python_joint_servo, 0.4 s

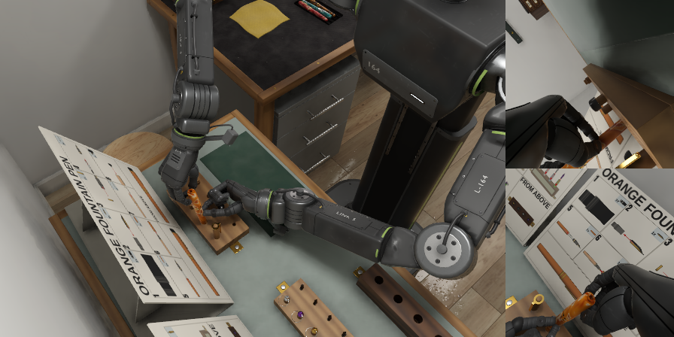R joints 109 35 -125 97 79 -40 59, 578 -114 140, -12 9 -99, 97 23 -9, 0, tips 10 35 103, 20 54 105, 4 41 102, -8 34 48, -18 34 43. L joints 57 21 -95 90 -53 -24 31, 556 -101 69, 96 -25 -14, 25 97 0, 0, tips 13 -34 103, 14 -45 105, 5 -37 57, -8 -35 51, -18 -34 46. Torso joints 746. Base. Camera 791 344 917, -37 -45 -81, -78 63 0
right.servo_j([1.906, 0.605, -2.179, 1.689, 1.377, -0.696, 1.030])
right.gripper.move(0.000)
right.move_thumb(0.010, 0.035, 0.103)
right.move_index(0.020, 0.054, 0.105)
right.move_middle(0.004, 0.041, 0.102)
right.move_ring(-0.008, 0.034, 0.048)
right.move_little(-0.018, 0.034, 0.043)
left.servo_j([0.994, 0.375, -1.666, 1.574, -0.929, -0.427, 0.537])
left.gripper.move(0.000)
left.move_thumb(0.013, -0.034, 0.103)
left.move_index(0.014, -0.045, 0.105)
left.move_middle(0.005, -0.037, 0.057)
left.move_ring(-0.008, -0.035, 0.051)
left.move_little(-0.018, -0.034, 0.046)
torso.move(0.746)
base.move(0.000, 0.000, 0.000)

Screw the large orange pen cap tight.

right.servo_j([1.910, 0.595, -2.187, 1.687, 1.363, -0.701, 1.059])
right.move_thumb(0.014, 0.041, 0.101)
right.move_index(0.019, 0.048, 0.104)
right.move_middle(0.004, 0.039, 0.101)
right.move_ring(-0.009, 0.035, 0.047)
right.move_little(-0.018, 0.035, 0.042)
left.servo_j([0.989, 0.367, -1.658, 1.552, -0.946, -0.416, 0.550])
left.move_thumb(0.014, -0.039, 0.101)
left.move_index(0.015, -0.040, 0.103)
torso.move(0.747)
